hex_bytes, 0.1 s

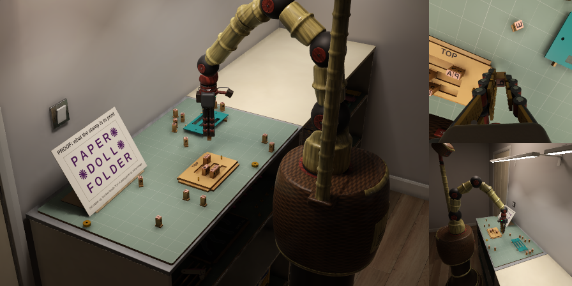R -21 1207 2133, 1 100 1, 6 -1 100, 15. Base. Camera 2228, 0 51 86, 100 0 0

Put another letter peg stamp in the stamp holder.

87D6EB7F67FE7F7563ED5800800800
